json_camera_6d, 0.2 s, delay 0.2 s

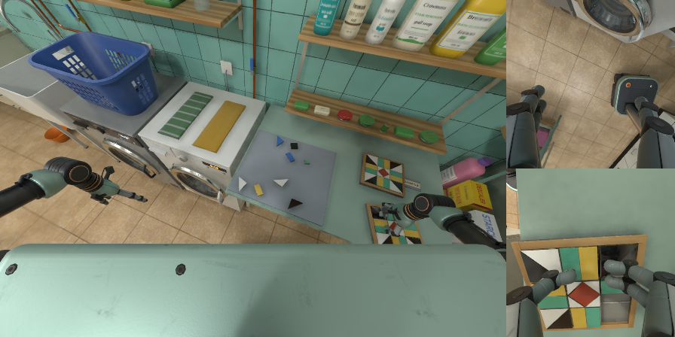R 574 233 741, 0 50 87, 14 -86 49, 35, tips 0 -27 129, 12 25 131, -12 26 131. L -511 124 671, 0 50 87, 100 0 0, 126, tips 0 75 145, 12 -74 147, -12 -74 147. Base. Camera 801, 0 -50 -87
{"right": {"position": [0.574, 0.233, 0.741], "rotation": [-0.989, -0.126, 0.072, 0.145, -0.858, 0.492], "gripper": 0.035, "thumb": [0.000, -0.027, 0.129], "index": [0.012, 0.025, 0.131], "middle": [-0.012, 0.026, 0.131]}, "left": {"position": [-0.511, 0.124, 0.671], "rotation": [0.002, -0.865, 0.501, 1.000, 0.001, -0.002], "gripper": 0.126, "thumb": [0.000, 0.075, 0.145], "index": [0.012, -0.074, 0.147], "middle": [-0.012, -0.074, 0.147]}, "base": [0.000, 0.000, 0.000]}

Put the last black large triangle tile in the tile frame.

{"right": {"position": [0.575, 0.231, 0.739], "rotation": [-0.989, -0.127, 0.071, 0.146, -0.858, 0.492], "gripper": 0.035, "thumb": [0.000, -0.027, 0.129], "index": [0.012, 0.025, 0.131], "middle": [-0.012, 0.025, 0.131]}, "left": {"position": [-0.511, 0.124, 0.671], "rotation": [0.002, -0.865, 0.501, 1.000, 0.001, -0.002], "gripper": 0.126, "thumb": [0.000, 0.075, 0.145], "index": [0.012, -0.074, 0.147], "middle": [-0.012, -0.074, 0.147]}, "base": [0.000, 0.000, 0.000]}
